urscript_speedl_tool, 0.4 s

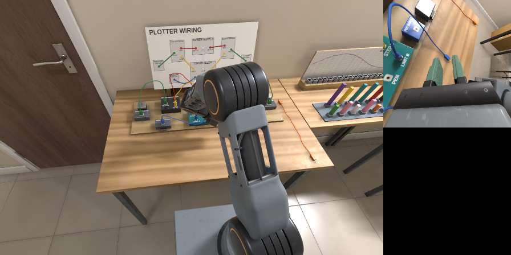R 154 578 497, 82 57 1, 43 -62 -66, 24. Base. Head -7 52. Camera 692, 0 78 62, 100 0 0

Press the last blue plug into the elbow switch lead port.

speedl(in_tool([-0.008, 0.044, 0.096, 0.51, -1.19, -0.60]), a=5)
rq_move(191)
set_base([0.000, 0.000, 0.000])
set_head([0.00, 0.00])
